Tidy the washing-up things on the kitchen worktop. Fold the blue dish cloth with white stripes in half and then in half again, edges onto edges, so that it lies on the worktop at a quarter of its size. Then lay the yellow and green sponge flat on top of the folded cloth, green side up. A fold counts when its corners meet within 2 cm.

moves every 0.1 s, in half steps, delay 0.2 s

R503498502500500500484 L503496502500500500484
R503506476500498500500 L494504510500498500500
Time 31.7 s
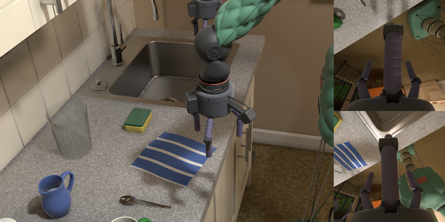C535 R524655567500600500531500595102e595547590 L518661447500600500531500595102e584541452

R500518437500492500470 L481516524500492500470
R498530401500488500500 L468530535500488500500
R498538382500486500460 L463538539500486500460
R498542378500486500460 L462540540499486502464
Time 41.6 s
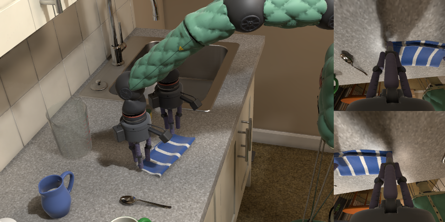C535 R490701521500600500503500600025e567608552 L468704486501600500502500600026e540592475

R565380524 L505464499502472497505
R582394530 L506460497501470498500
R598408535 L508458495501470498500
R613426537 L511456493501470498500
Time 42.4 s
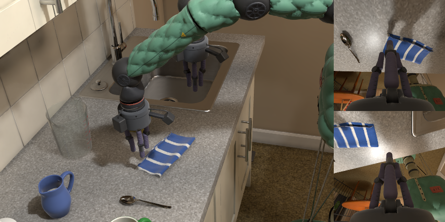C535 R510670528499600500503500600025e581564565 L469693485502600502474499597031e542584473

R628496543e555440540 L528494477501472498500
R593500532e537458529 L522500483501480498500
R553500517
R519500507
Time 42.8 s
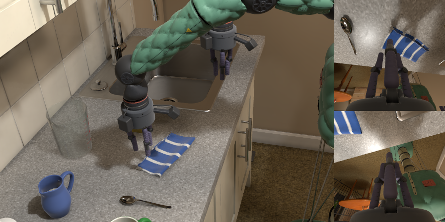C535 R533665536499600500503500600026e593550572 L473689481503600504457497590036e545580470

hold
hold
L503494502
hold
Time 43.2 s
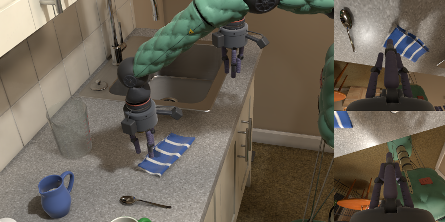C535 R539666538500600500503500600025e595547574 L474690480503600505453497588036e545580469

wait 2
L503496502
hold
R503496502
hold
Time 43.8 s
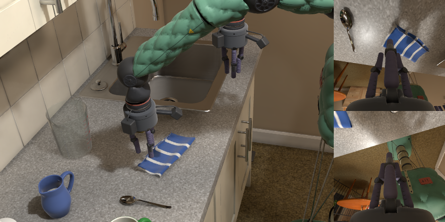C535 R539666538500600500503500600025e595547574 L474690480503600505453497588036e545579469

hold
L500528504500502500500
L499560506500504500500
L499586506
L500588504500504500500
L502572501499506502500
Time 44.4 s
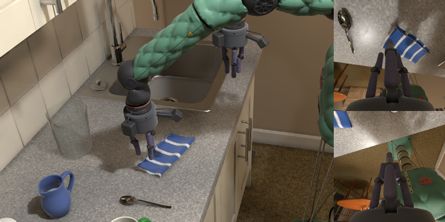C535 R539666538500600500503500600026e595547574 L474693481503600505453497588036e544582469

L503554502
L503530499
hold
hold
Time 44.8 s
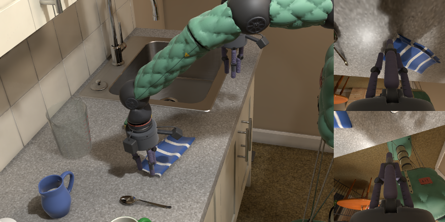C535 R539666538500600500503500600026e595547574 L473707481504600504456498590036e541592470

L503502502
hold
hold
L507502504500500500491
L509502508500500500490
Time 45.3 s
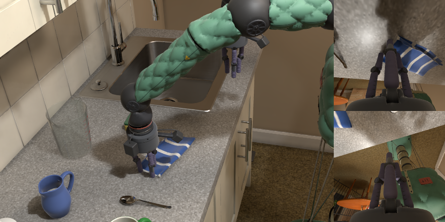C535 R539666538500600500503500600025e595547574 L473708481503600504456497590035e541593470

L512502512500500500490
L512502514
L514502515
L514502515501502498490
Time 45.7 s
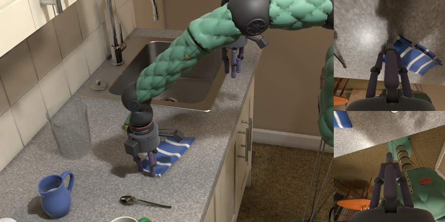C535 R539666538500600500503500600025e595547574 L474708481502600504456497590034e541593470

L514502515501502498490
L514502515501500498490
L512502512501500498490
hold
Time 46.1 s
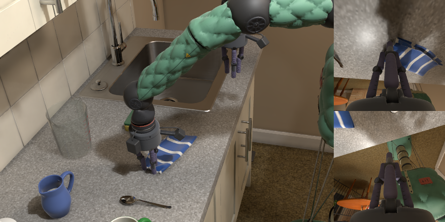C535 R539666538500600500503500600026e595547574 L475708483503600504457497590026e541592471

hold
L507500504500500500500
L507486504497500501490
L509468505496500502492
